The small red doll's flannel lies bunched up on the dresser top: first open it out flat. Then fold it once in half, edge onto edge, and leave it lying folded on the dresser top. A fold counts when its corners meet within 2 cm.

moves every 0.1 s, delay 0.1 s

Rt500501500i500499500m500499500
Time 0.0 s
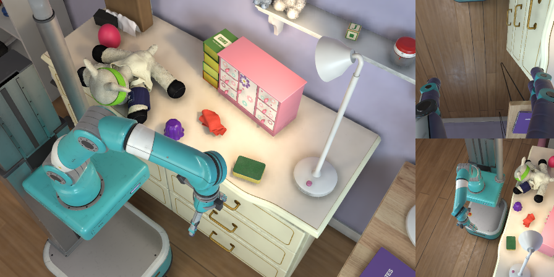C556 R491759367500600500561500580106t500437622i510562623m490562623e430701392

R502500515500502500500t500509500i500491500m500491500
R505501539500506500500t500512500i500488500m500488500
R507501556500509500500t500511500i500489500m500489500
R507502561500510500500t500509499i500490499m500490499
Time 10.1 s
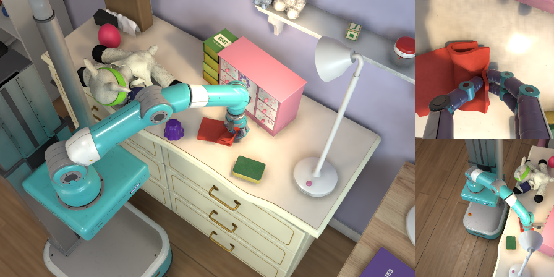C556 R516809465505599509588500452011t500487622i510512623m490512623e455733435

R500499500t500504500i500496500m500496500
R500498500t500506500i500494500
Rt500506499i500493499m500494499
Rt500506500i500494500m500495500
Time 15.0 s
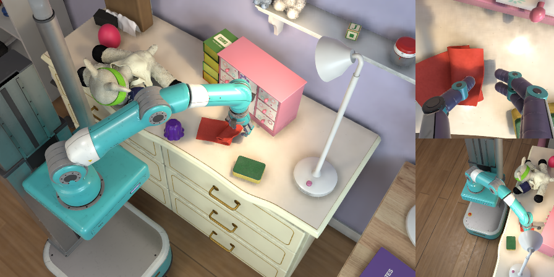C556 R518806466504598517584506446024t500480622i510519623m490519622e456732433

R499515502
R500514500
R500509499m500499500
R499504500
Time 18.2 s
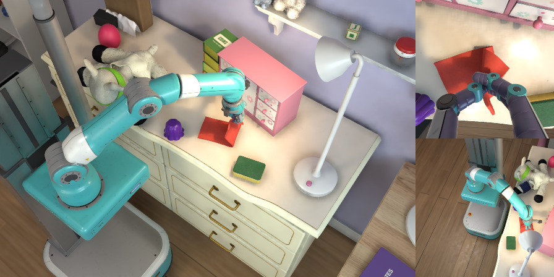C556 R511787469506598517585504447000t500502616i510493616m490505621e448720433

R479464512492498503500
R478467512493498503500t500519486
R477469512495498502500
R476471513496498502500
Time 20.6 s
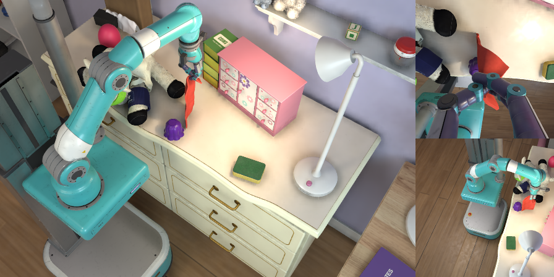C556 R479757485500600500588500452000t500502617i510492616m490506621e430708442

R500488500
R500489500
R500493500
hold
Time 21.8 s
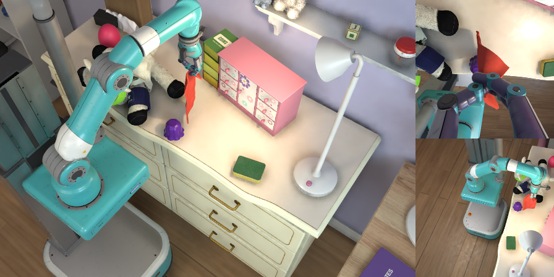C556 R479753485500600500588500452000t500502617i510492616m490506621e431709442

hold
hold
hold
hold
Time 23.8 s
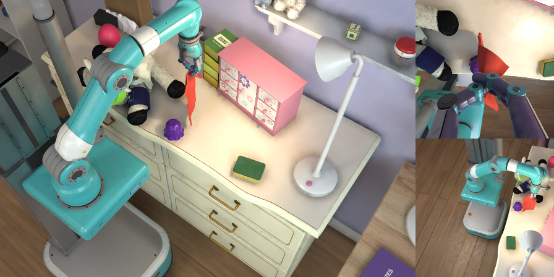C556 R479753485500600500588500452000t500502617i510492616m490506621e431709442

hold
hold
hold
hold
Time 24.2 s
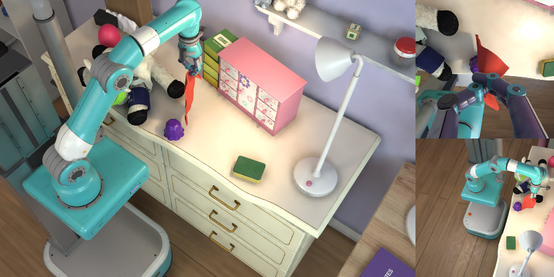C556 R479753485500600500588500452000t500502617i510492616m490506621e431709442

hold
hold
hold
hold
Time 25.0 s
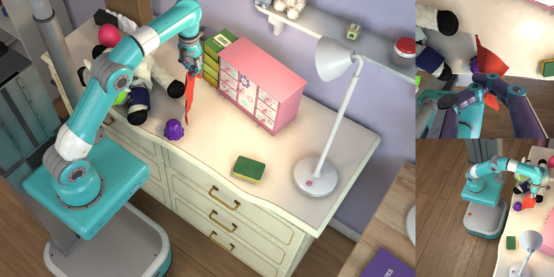C556 R479753485500600500588500452000t500502617i510492616m490506621e431709442

hold
hold
hold
R502501500500506500500
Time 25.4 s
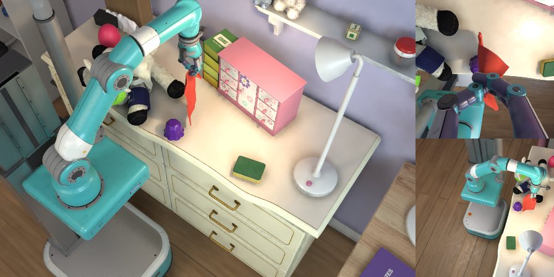C556 R479753485500600500588500452000t500502617i510492616m490506621e431709442

R504501500500512500500
R506502501500514500500
R506502501500514500500
R505502501500515500500
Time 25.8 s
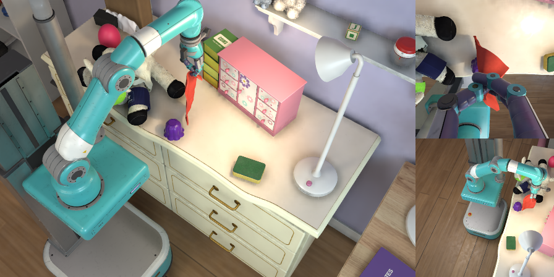C556 R480753486500600500579500439000t500503616i510492616m490506621e433711443

R505502501500515499500m500476486
R506502501500514499500
R505502501500513500500
R503501500500509500500
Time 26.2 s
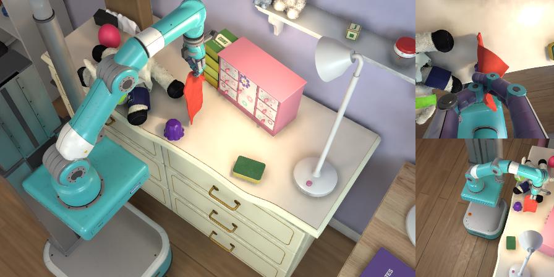C556 R483754486500600500565500424000t500503616i510492616m490505621e435713444

hold
hold
R500500500
hold
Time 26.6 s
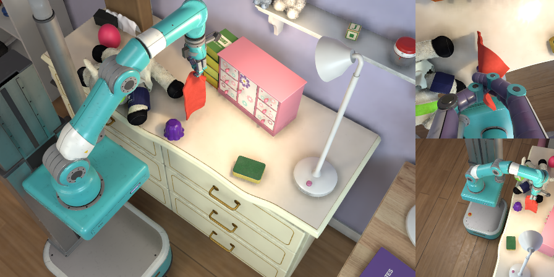C556 R483754486500600500561500420000t500503616i510492616m490505621e435713444

hold
hold
hold
R511511492500499500500
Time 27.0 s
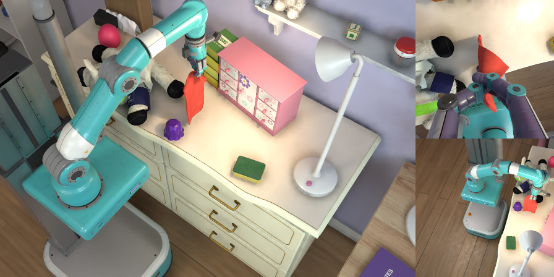C556 R483754486500600500561500420000t500503616i510492616m490505621e435713444

R523523485500498500500
R529529482500498501500
R528529482500498500500
R528529482500498499500
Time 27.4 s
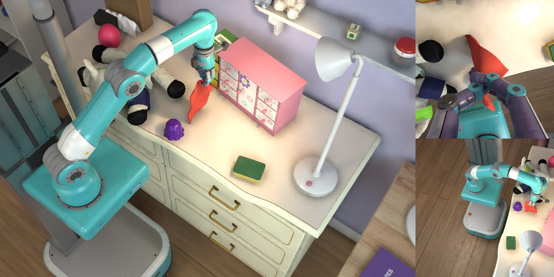C556 R492764481499600500562500422000t500503616i510492616m490505621e441717442

R527528482500498499500
R527529483501496499500
R525531484502494497500
R524532484504492494500
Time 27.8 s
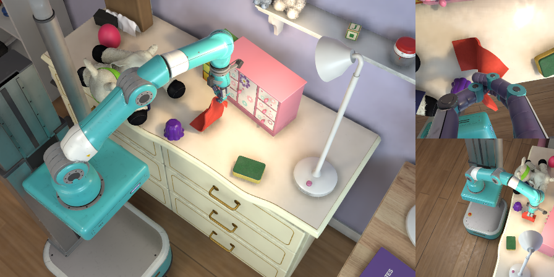C556 R504776473501600501566500425000t500503616i510492616m490505621e447723439

R523533484505490492500
R522533484506488492500
R521534484506488492500
R521534484506488491500
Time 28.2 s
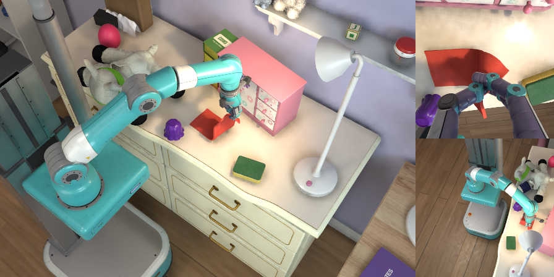C556 R514790467509599509577498436000t500503616i510492616m490505622e450723434

R522533485506488491500
R522531486505490492500
R521528486504492494500
R520523487503495496500
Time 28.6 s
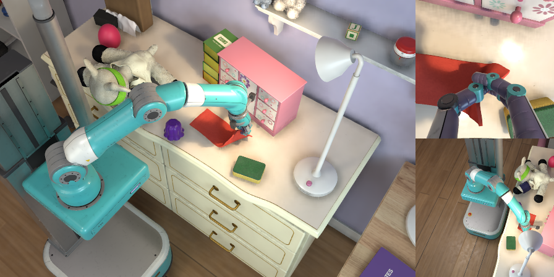C556 R523804461518597518585494448000t500503616i510492616m490505622e455728429

R518516489t500518486i500491494m500477487
R511509494t500509493i500499499m500485492
R504503497t500490503i500516505m500502499
Rt500476505i500524506m500515501
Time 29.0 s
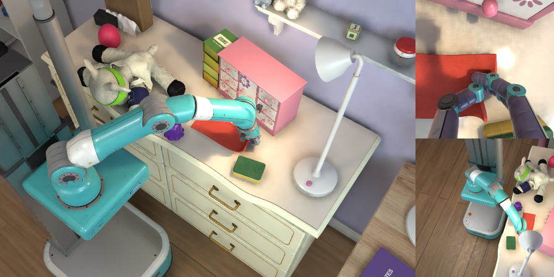C556 R529810458519596521587493450000t500503616i510494617m490506622e458734428

Rt500473506i500523505m500518501
Rt500471506i500524506m500518501
Rt500487503m500508501
Rt500498500m500502500
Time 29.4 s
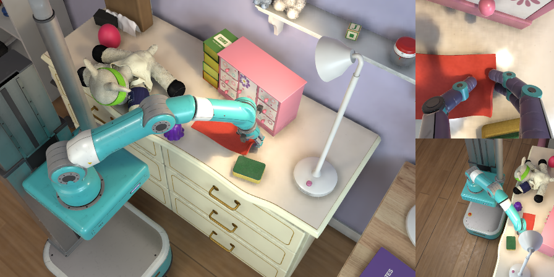C556 R529810457520596521587493450029t500476622i510517622m490522623e458734428

Rt500503500m500499500
Rm500498500
hold
hold
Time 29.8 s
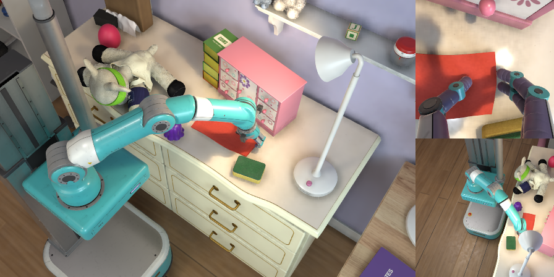C556 R529810457520596521586493450030t500477622i510521623m490522623e458733428

hold
R505496497t500497500i500503500m500503500
R510492495500500499500
R511487494501500498500i500503500
R507481496501500499500t500505500i500496500m500495500
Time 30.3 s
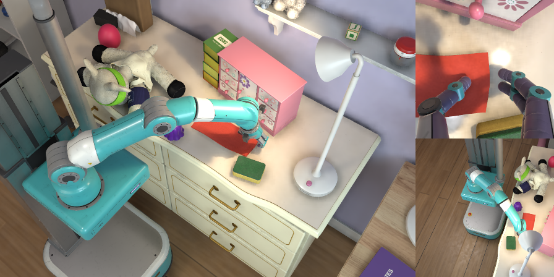C556 R532807456521596521586492450035t500475622i510524623m490524623e459735427

R498473502499500501500t500509498i500493499m500493499
R489470509497500504500t500503500i500497500m500497500
R478473518495499506500t500507498i500494499m500494499
R469478525493499507500t500517494i500487496m500487496
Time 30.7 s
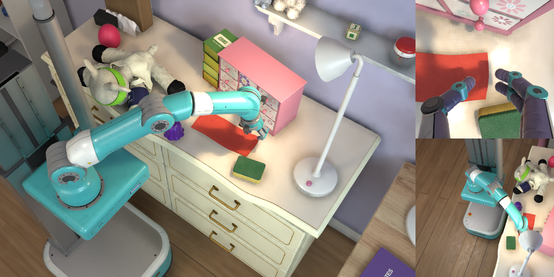C556 R528795459516597518587494451024t500481621i510519623m490519623e457731429

R465480528492500508500t500504499i500497499m500497499
R464480529492500509500t500495502i500503501m500503501
R464481529491499509500
R466483526492499508500
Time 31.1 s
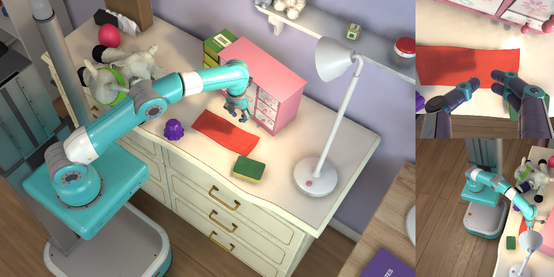C556 R513787471506600506588498452019t500483621i510517622m490517622e451727437

R478489517495500505500
hold
hold
hold
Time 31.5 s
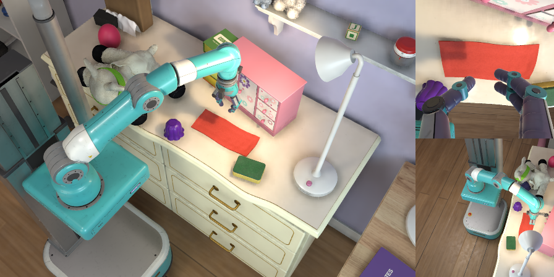C556 R507784475501600502588500452023t500481622i510518623m490518623e449727441

R485513506499501500500
R470527513498503500500
R462532516498504499500
R463532516499504499500
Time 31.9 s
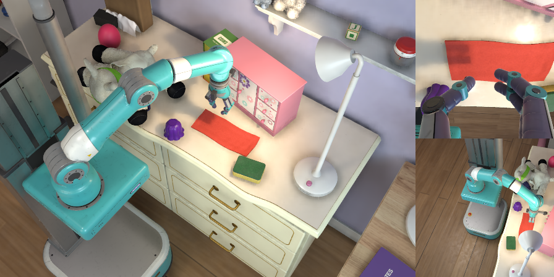C556 R496795480502600499586498448023t500481622i510518623m490518623e444721443

R465532515499504499500
R468532513499504499500
R479530508
R492526503
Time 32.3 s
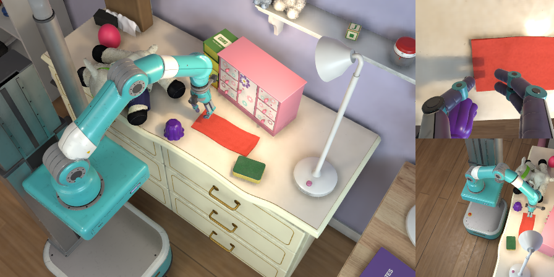C556 R485807484503600498583496445023t500481622i510518623m490518623e439719447

R499520501
R500514500
R500507500
hold
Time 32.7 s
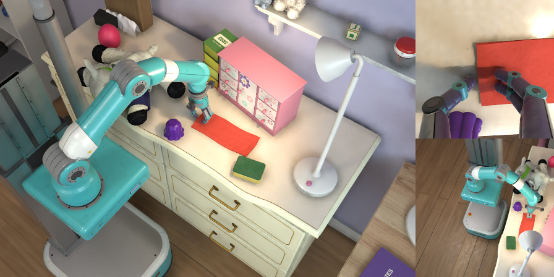C556 R485812484504600498583496445023t500481622i510518623m490518623e440722449

R500503500
hold
Rt500504501i500497501m500497501
Rt500505500i500496500m500496500
hold
Rt500506500i500495500m500495500
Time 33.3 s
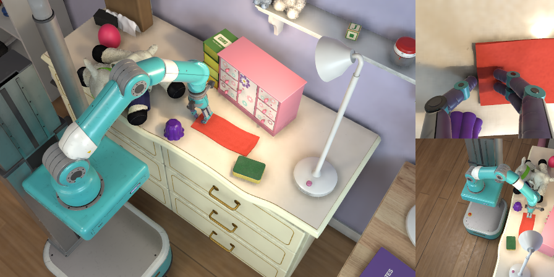C556 R485812484504600498583496445017t500484622i510516623m490516623e440722448

Rt500505500
Rt500505500i500496501m500496501
Rt500505500i500496501m500496501
Rt500505500i500496501m500496501
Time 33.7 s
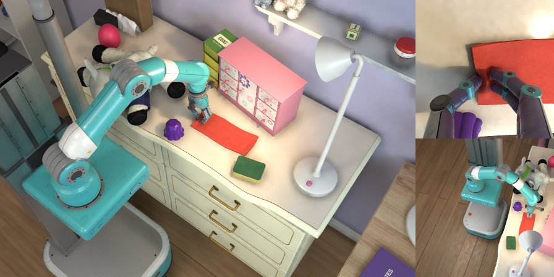C556 R485812484504600498583496445008t500490622i510512623m490512623e440722448

Rt500505500i500495500m500495500
Rt500506500i500495500m500495500
Rt500506500i500495500m500495500
Rt500507499i500495500m500495500
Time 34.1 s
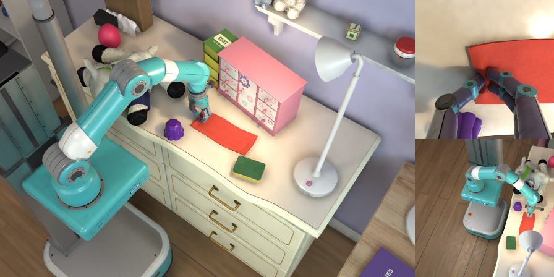C556 R485812484504600498583496445000t500494624i510509624m490509624e440722448

Rt500509496i500494498m500495498
Rt500522487i500483492m500484492
Rt500532476i500474485m500475486
Rt500533473i500472484m500473484
Ri500473484
hold
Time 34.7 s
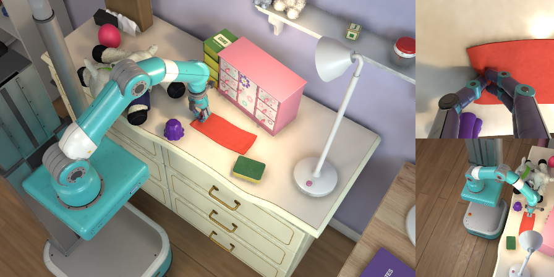C556 R485812484504600498583496445000t500497622i510506623m490506622e440722448

hold
R501494499
R503484497
R509474494
R514469490501500500500
R521469486501500499500
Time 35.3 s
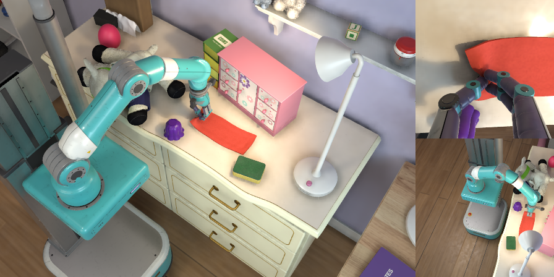C556 R487805483503600498583496445000t500497622i510506623m490506622e439718445

R526470481501500498500
R532478477502500498500
R537488474503500497500
R539500473503500497500
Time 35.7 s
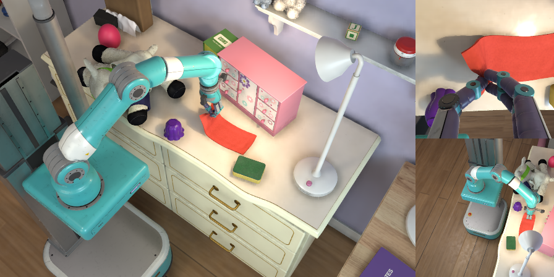C556 R499794475506600501583496445000t500497622i510506623m490506622e444718439

R537507473503500497500
R531515477503500497500
R526521481
R523525485501500498500
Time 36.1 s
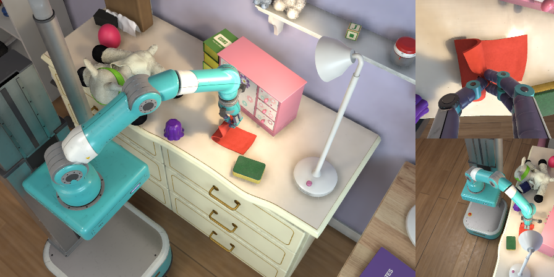C556 R513798464509599506583496445000t500497622i510506623m490506622e451725434

R520524486501500498500
R512515491
R504505497
hold
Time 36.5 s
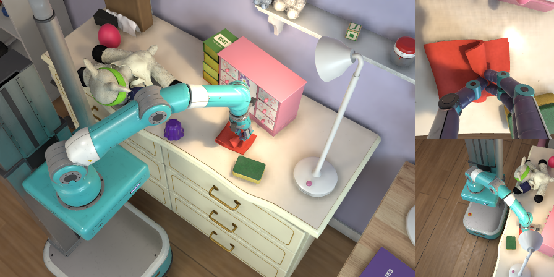C556 R520806460511599507583495445000t500497622i510506623m490506622e455731433

R500500500
R500501500
R500503500
R500506501
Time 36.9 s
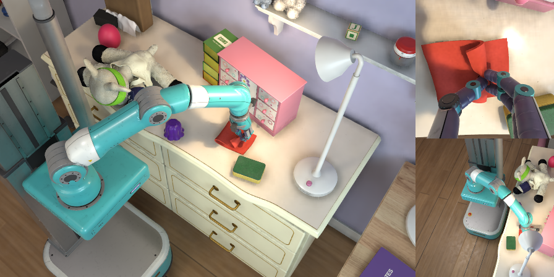C556 R520806460511599507583495445000t500497622i510506622m490506622e455731433

R501508501
R501507501t500531475i500475485m500475486
R500504500t500521484i500484491m500484491
Rt500499496i500501498m500501498
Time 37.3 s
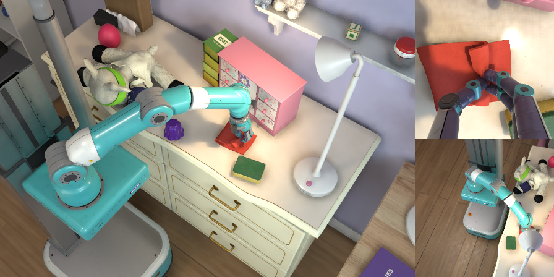C556 R520809460511599507583495445000t500497622i510506623m490506622e456733433

Rt500483500i500514501m500514501
Rt500480500i500517501m500517501
Rt500480501i500518501m500517502
Rt500491500i500508500m500508500
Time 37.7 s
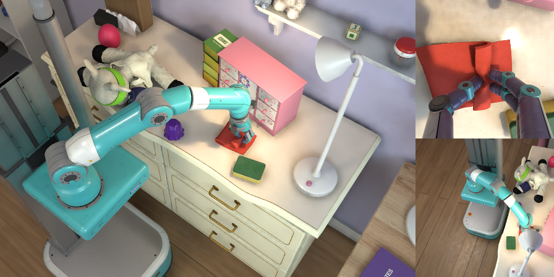C556 R520809460511599507583495445022t500482622i510518623m490518623e456733433

Rt500498500i500502500m500502500
Rm500499500
hold
hold
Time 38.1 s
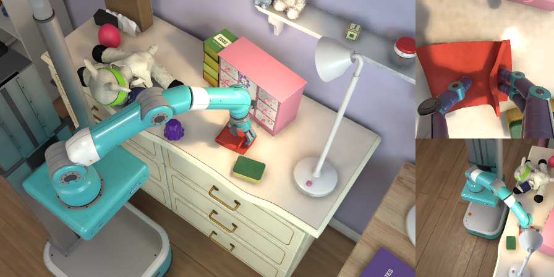C556 R520809460511599507583495445031t500477622i510522623m490522623e456733433

Rt500501500
hold
R501499499t500496500i500505500m500505500
R504494497500501499500t500495500
R508487495i500504500
R508478495500500499500
R506471497
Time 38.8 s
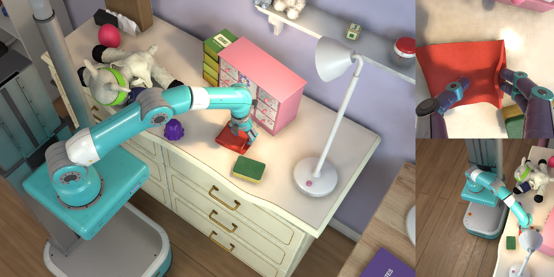C556 R523805459512599507583494444039t500473622i510526623m490526623e456732432

R502463499
R500459501500500501500
R499456502
R499459503500500501500
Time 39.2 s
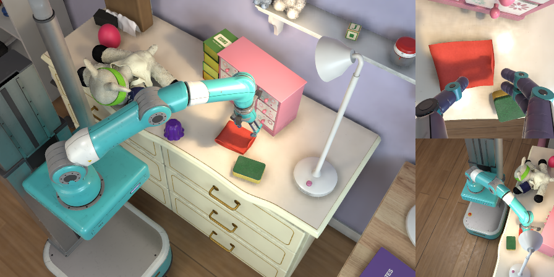C556 R524790459512599507583494444040t500472622i510526623m490527623e455730432

R499474502
hold
hold
hold
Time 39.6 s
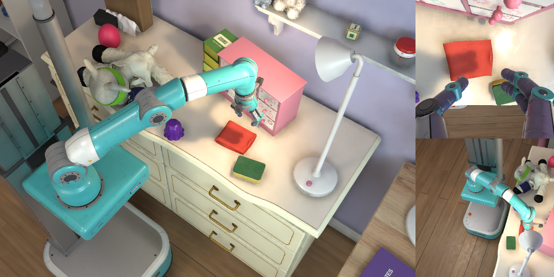C556 R523781460511599507583494444040t500472622i510526623m490527623e456731432

hold
R500500499
hold
hold
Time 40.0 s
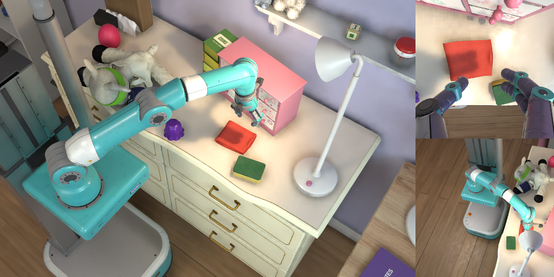C556 R523781459511599507583494444040t500472622i510526623m490527623e456731432

hold
hold
hold
hold
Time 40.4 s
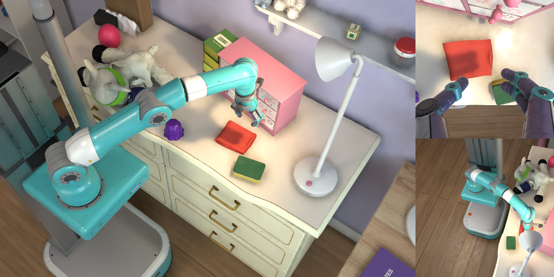C556 R523781459511599507583494444040t500472622i510526623m490527623e456731432

done
